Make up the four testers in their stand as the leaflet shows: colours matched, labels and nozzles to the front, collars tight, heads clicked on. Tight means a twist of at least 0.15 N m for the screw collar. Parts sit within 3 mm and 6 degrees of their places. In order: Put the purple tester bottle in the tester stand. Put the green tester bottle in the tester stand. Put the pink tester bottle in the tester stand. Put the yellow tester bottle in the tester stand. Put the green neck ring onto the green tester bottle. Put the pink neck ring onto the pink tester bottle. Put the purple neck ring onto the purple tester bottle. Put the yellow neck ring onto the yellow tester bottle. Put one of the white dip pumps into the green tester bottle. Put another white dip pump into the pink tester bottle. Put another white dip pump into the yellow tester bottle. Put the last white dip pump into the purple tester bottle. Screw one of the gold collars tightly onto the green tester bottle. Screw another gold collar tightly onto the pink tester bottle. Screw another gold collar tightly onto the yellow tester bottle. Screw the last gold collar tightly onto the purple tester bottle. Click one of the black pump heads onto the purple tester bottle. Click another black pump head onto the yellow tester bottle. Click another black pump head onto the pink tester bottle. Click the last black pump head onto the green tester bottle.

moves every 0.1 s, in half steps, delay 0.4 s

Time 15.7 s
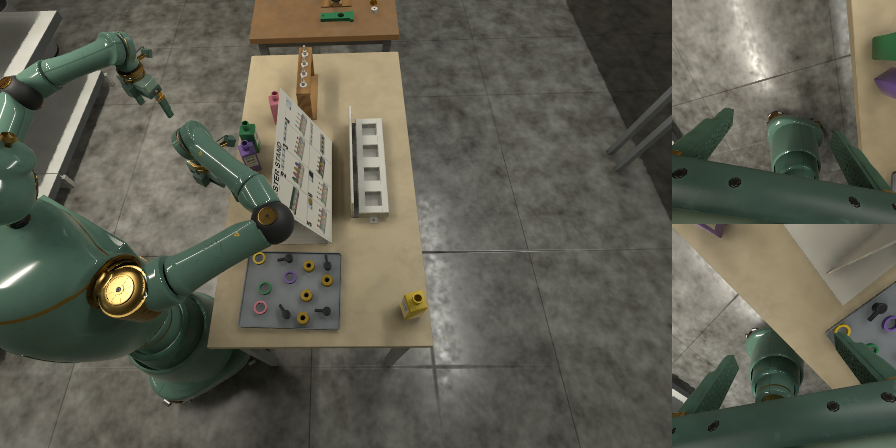C563 R411718389500600500587500452110e460669337 L350710462500600500588500452110e283669438

hold
B501501499
B503504496
R500500500 L500500500 B505509492
B507513487
B510517483
R498498500 B513521480
B515524476
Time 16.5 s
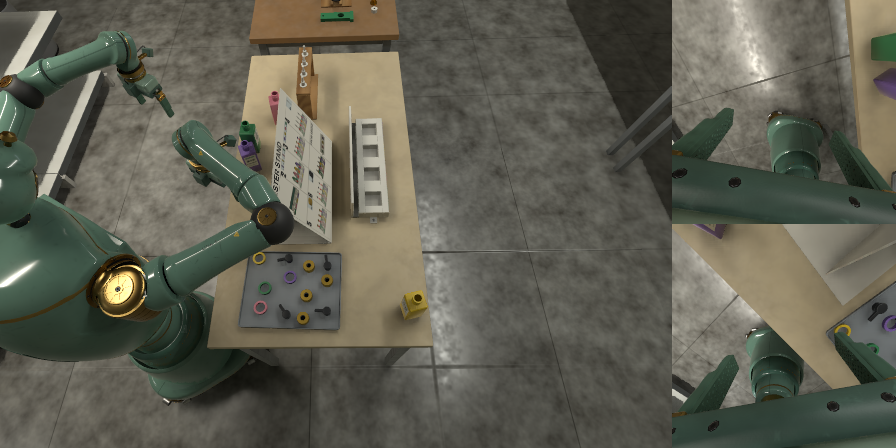C563 R411718390500600500587500451110e460669337 L351710463500600500587500451110e283669439

B517527473
B519531470
B521533467
B522535464
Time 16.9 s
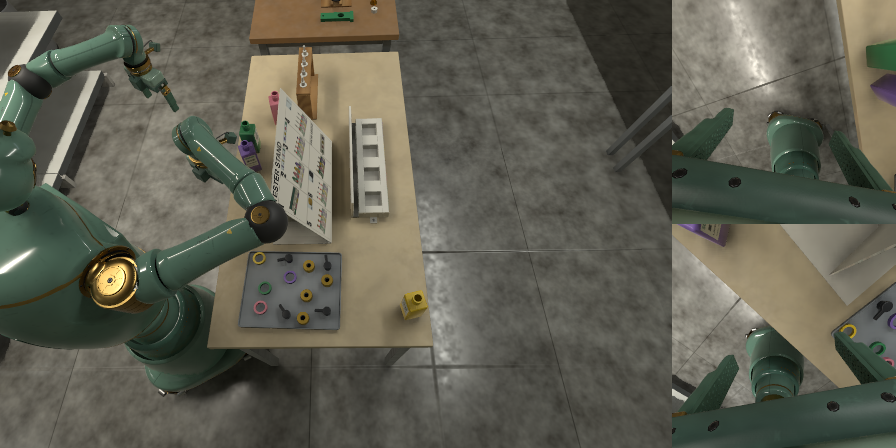C563 R410718393500600500584500446110e457669338 L355710470500600500584500446110e285669449

B523538462
B524539461
B525540461
B526540460
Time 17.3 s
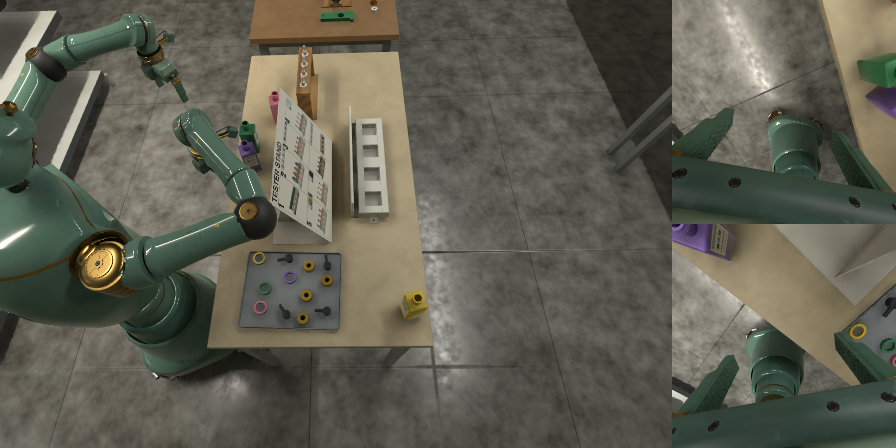C563 R409718400500600500579500438110e451669340 L361710481500600500579500438110e291669466

B526540460
B525540460
B525539461
B524538463
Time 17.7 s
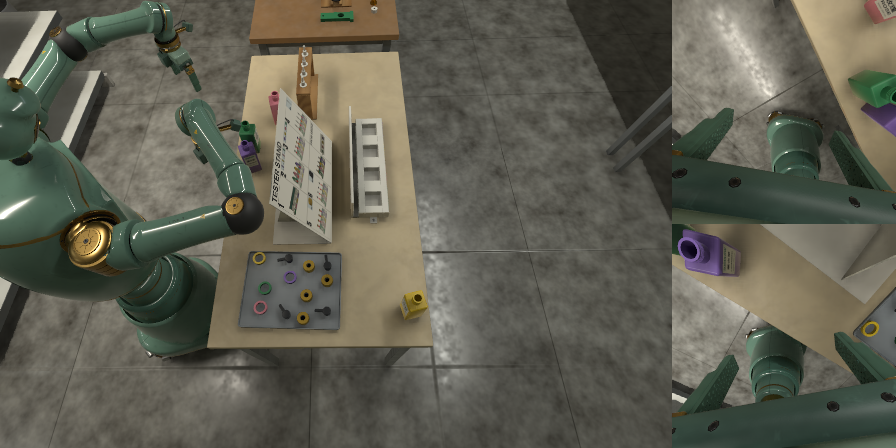C563 R410718408500600500571500429110e444669343 L372710494500600500571500429110e299669487

B523537464
B522535466
B519531469
B517528471
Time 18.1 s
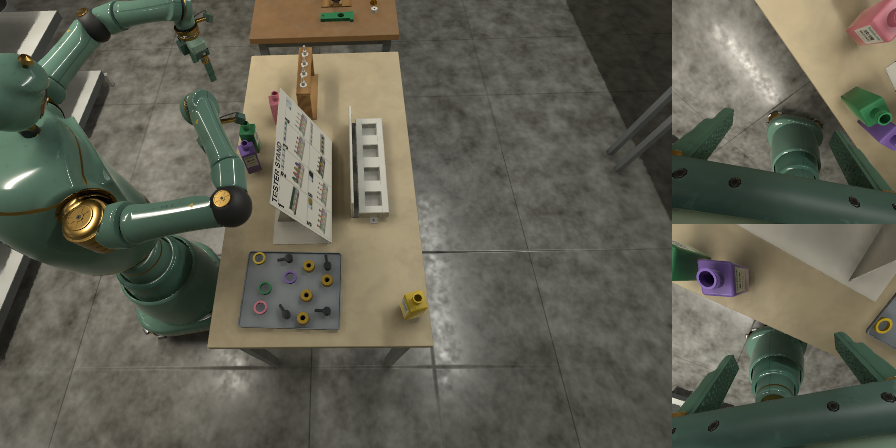C563 R411718416500600500562500421110e437669347 L384710506500600500562500421110e311669508

B516526474
B514523478
B511518482
B509514486
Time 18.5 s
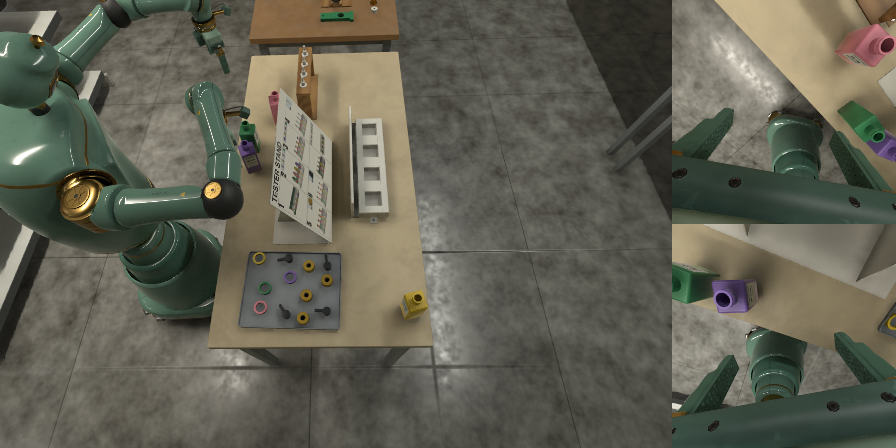C563 R413718422500600500553500415110e431669352 L395710515500600500553500415110e323669525

B506511490
B503506494
hold
hold
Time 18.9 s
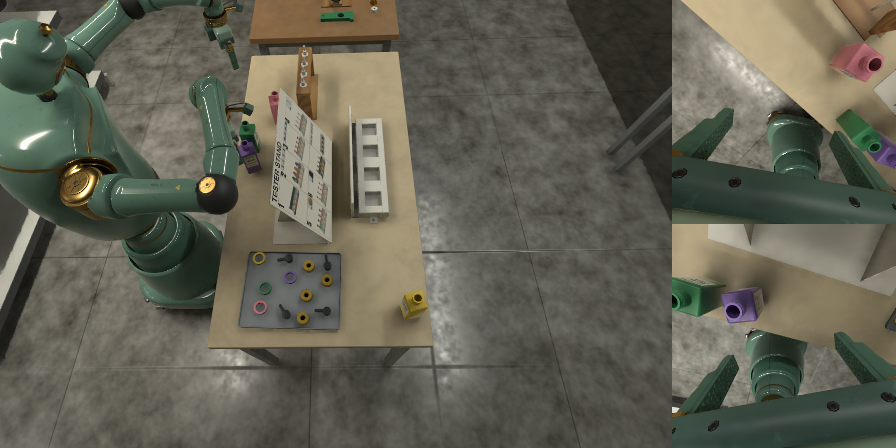C563 R414718426500600500548500412110e428669355 L402710520500600500548500412110e332669535

hold
hold
R498500502500504500500
R498502504500510500497
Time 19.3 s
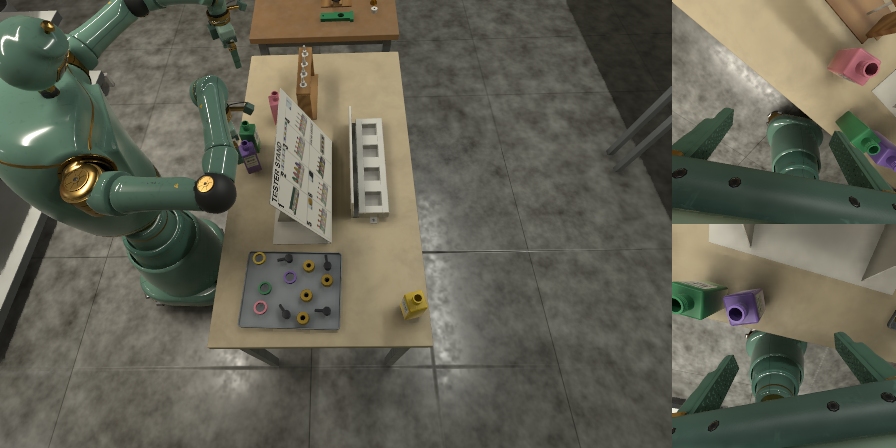C563 R414718427500600500546500411110e427669356 L404710521500600500546500411110e335669538

R500504508500520500500
R502506510500528500500
R502506512500532500500
R502508512500534500495
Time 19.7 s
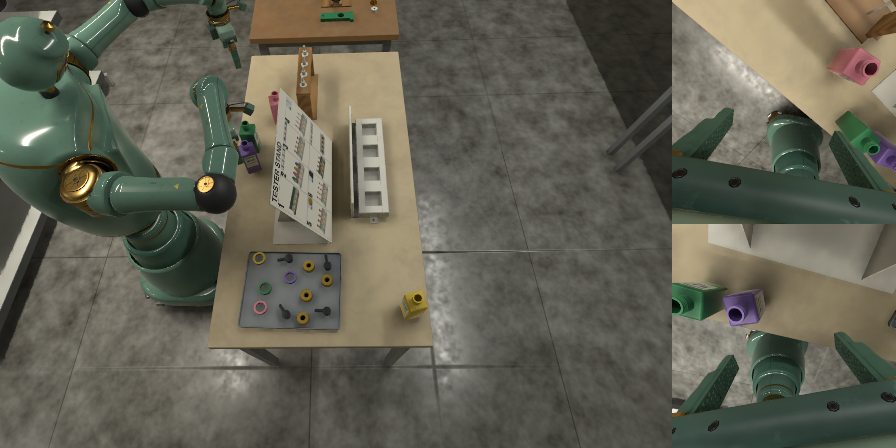C563 R414718427500600500544500410109e427669356 L404710521500600500546500411110e335669538

R502508512500534500500
R502508514500534500500
R500510514500534500500
R498510514500534498495
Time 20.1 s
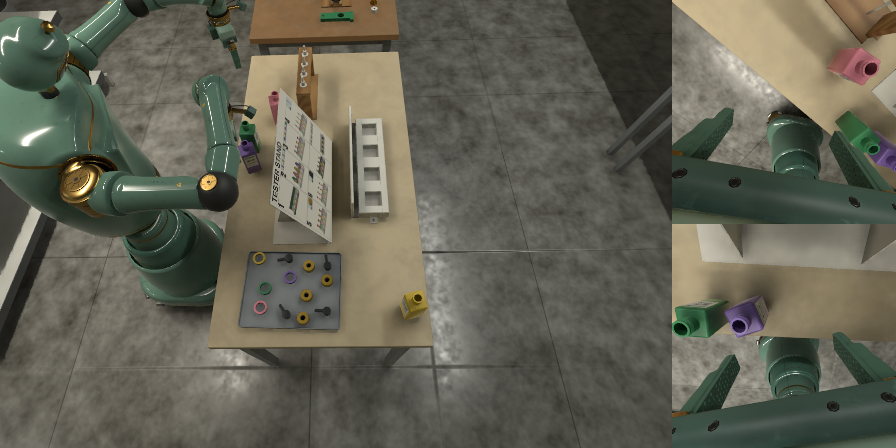C563 R415719430500600500524500403102e427670358 L404710521500600500546500411110e335669538

R500508514502536498500
R500508514502534500500
R500508514500534500500
R500508514500534500496
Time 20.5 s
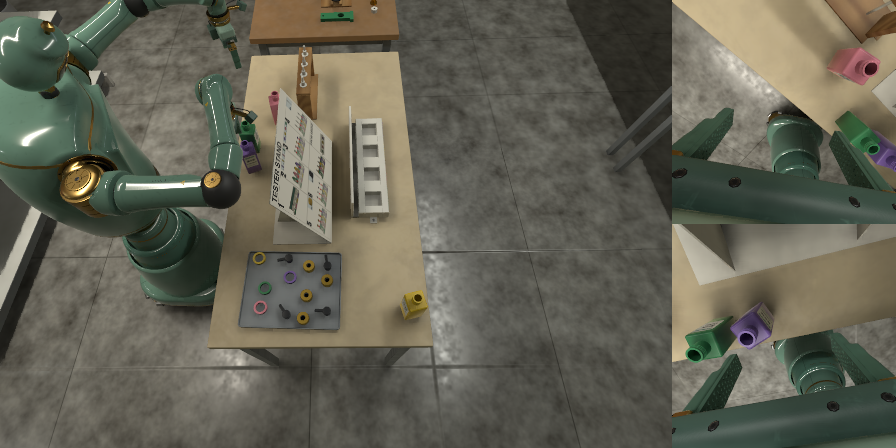C563 R415722433500600499497499400097e427673362 L404710521500600500546500411110e335669538

R500508512500534500500
R502510512500534500497e500520514
R502508514500534500500
R502508514500534500500
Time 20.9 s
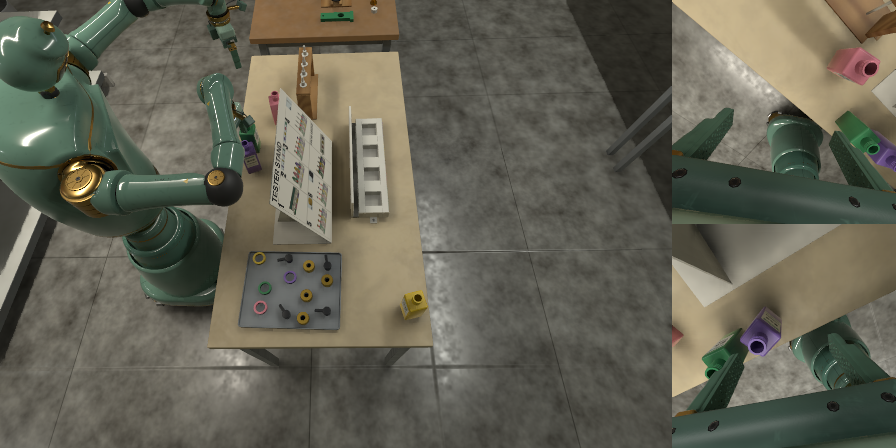C563 R415724436500600500471500404093e428675365 L404710521500600500546500411110e335669538

R500508514502534498500
R500508512502534498495
R500506510500534500500
R502506512500534500500
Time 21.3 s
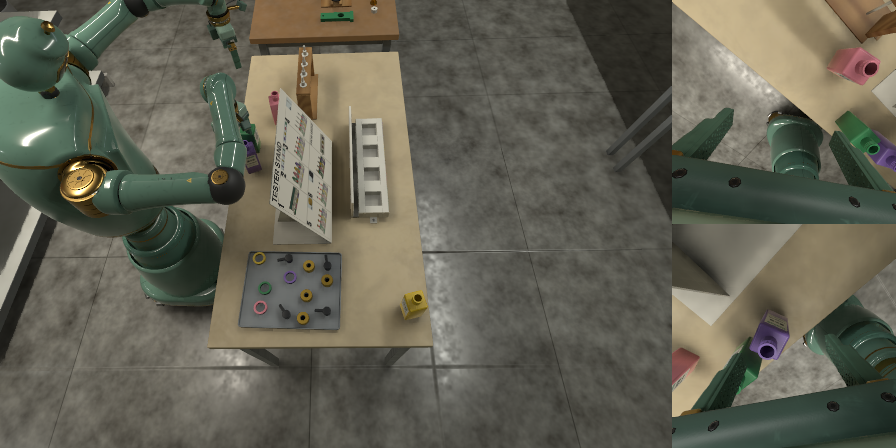C563 R416726439499600499447499415090e428679368 L404710521500600500546500411110e335669538

R500508512500534500500
R500510512500534500496
R500510512500532500500
R498508512500530500500
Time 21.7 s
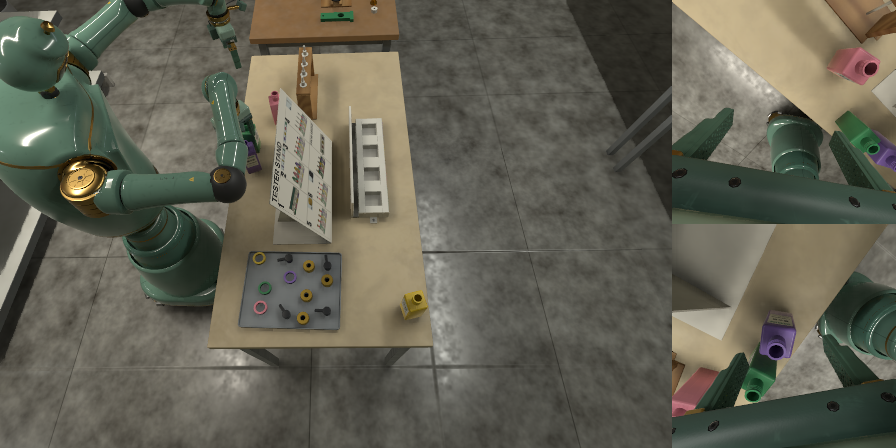C563 R416728442500600500426500433085e427682371 L404710521500600500546500411110e335669538

R498504508500522500500e498516508
R498502504500512498500
R498500502500506498500
R498500500500502500503
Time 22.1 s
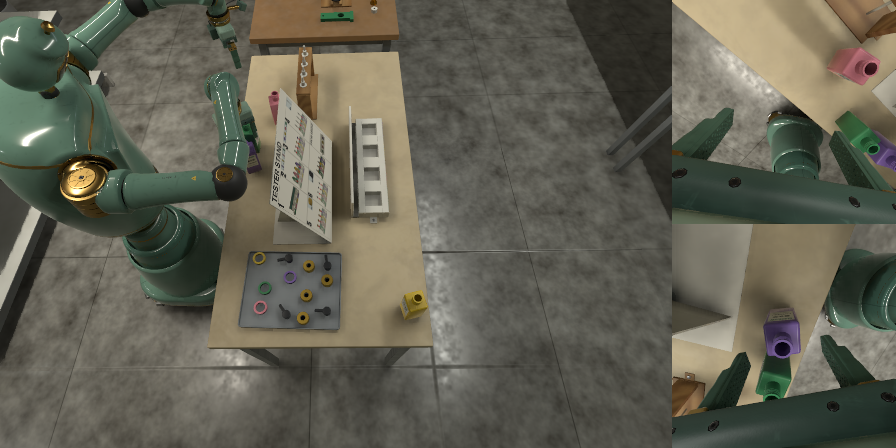C563 R416730445499600500411499453081e427684374 L404710521500600500546500411110e335669538

hold
R500498500500500500496
R500498500
hold
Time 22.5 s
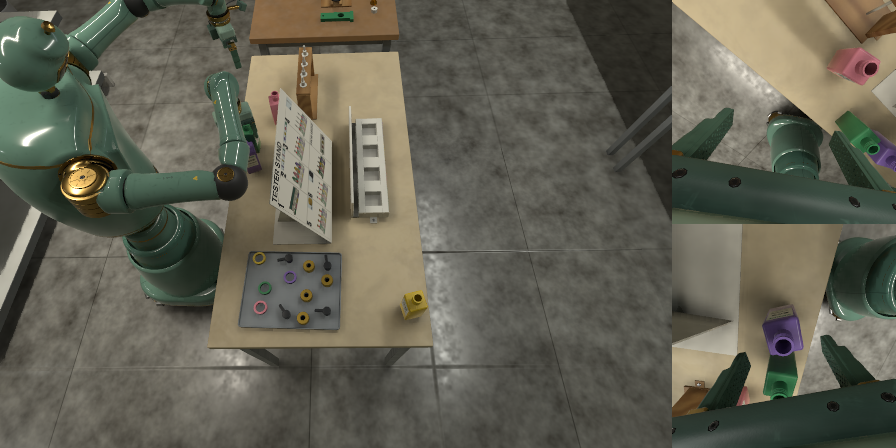C563 R416730446500600500408500462081e427686375 L404710521500600500546500411110e335669538

R498500498502500500506
hold
hold
R500506500
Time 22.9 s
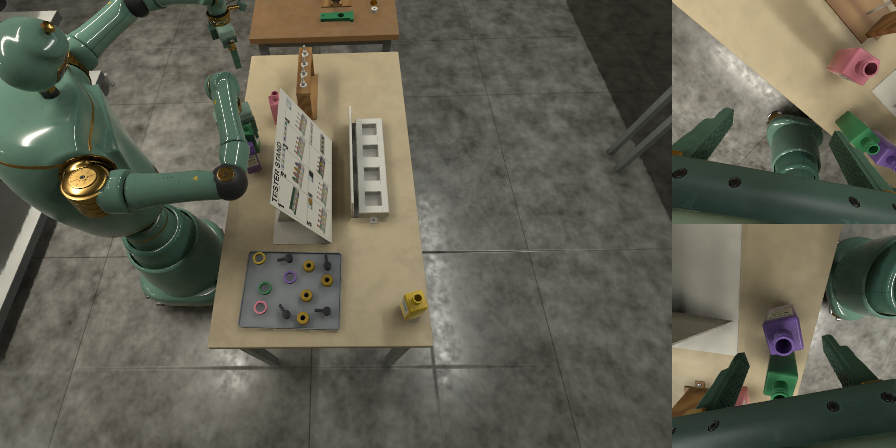C563 R416730446500600500407500462084e427686375 L404710521500600500546500411110e335669538

R500516502
R502532502
R502544502
R498552502
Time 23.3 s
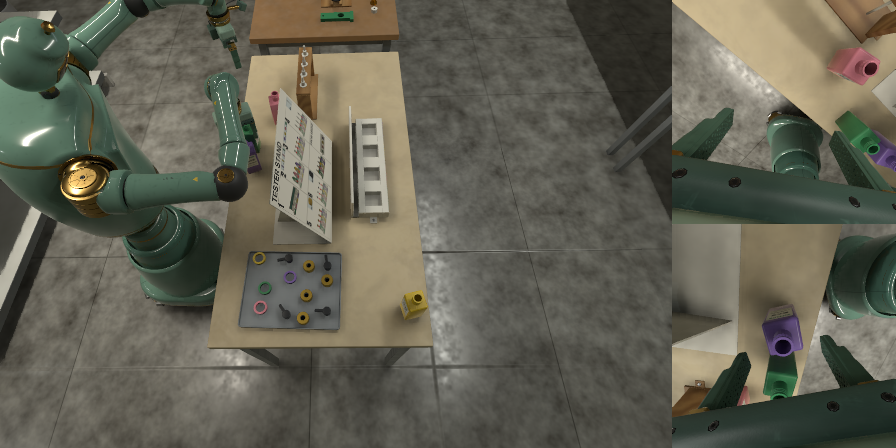C563 R416731446500600501407500462080e427687375 L404710521500600500546500411110e335669538

R496554502
R496554502
R498552504
R500538502
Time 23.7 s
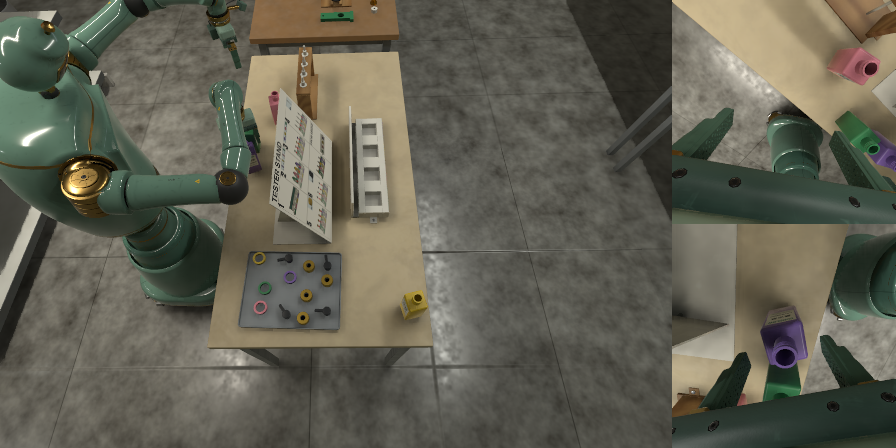C563 R416739446500600500407500462080e426691375 L404710521500600500546500411110e335669538

R500522500
R500510498
hold
hold
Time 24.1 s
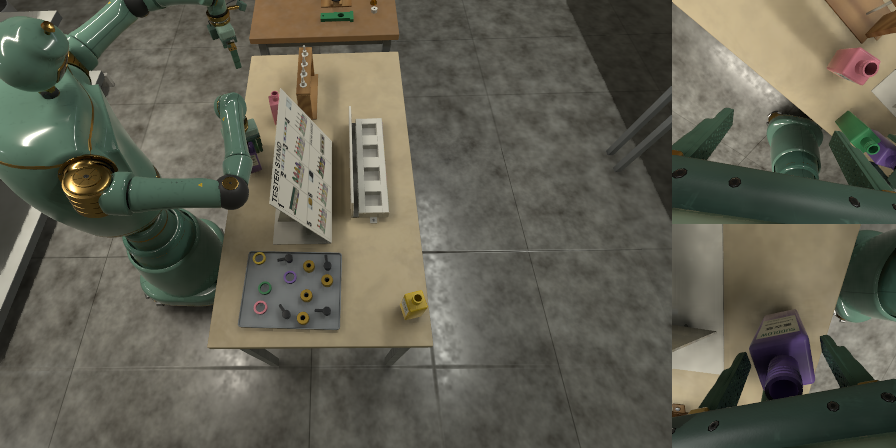C563 R416751447500600500407500462080e424697375 L404710521500600500546500411110e335669538

R500498500500500500493
hold
R498498500500500500493
hold
